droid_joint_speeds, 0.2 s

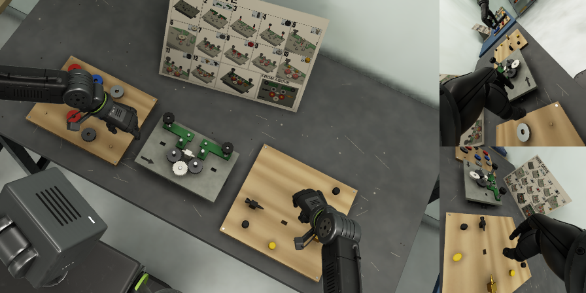R joints 103 87 -119 108 106 -42 -34, 449 -363 147, 0 0 -100, 71 70 0, 11, tips 13 23 104, 13 56 106, 5 36 63, -8 34 55, -18 33 50. L joints 72 56 -92 114 91 -43 -28, 432 115 106, 1 -3 -100, -20 98 -3, 31, tips 12 -9 104, 12 -69 105, 5 -37 62, -8 -33 56, -18 -33 50. Torso joints 810. Base. Camera 34 -251 1396, 35 10 -93, 46 -89 8

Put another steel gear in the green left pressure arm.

[0.00, 0.00, 0.00, 0.00, 0.00, 0.00, 0.00, 0.87, 0.000, 0.000, 0.000, 0.000, 0.000, 0.000, 0.000, 0.000, 0.000, 0.000, 0.000, 0.000, 0.000, 0.000, 0.000, -0.21, 0.59, 0.06, 0.08, 0.15, 0.14, -0.36, 0.61, 0.000, 0.000, 0.000, 0.000, 0.000, 0.000, 0.000, 0.000, 0.000, 0.000, 0.000, 0.000, 0.000, 0.000, 0.000, 0.000, 0.000, 0.000, 0.00]
